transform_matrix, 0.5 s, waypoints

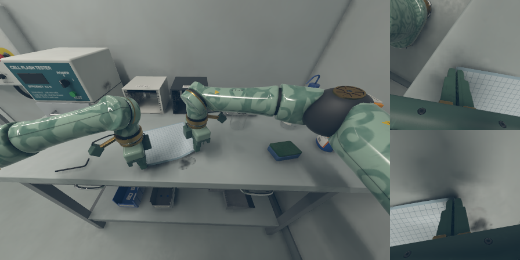R 528 6 922, 1 0 -100, -91 -42 -1, 2. L 445 188 924, 1 -1 -100, 91 42 0, 2. Camera 186 3 1301, 76 2 -64, 3 -100 0
right matrix: 0.417 -0.909 0.012 0.528 -0.909 -0.417 -0.004 0.006 0.008 -0.010 -1.000 0.922; gripper: 0.002
left matrix: -0.416 0.909 0.005 0.445 0.909 0.416 -0.009 0.188 -0.010 0.001 -1.000 0.924; gripper: 0.002

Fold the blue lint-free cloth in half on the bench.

right matrix: 0.236 -0.972 0.008 0.455 -0.972 -0.236 -0.004 0.011 0.005 -0.006 -1.000 0.966
left matrix: -0.237 0.971 0.002 0.409 0.971 0.237 -0.003 0.205 -0.004 0.001 -1.000 0.968; gripper: 0.001
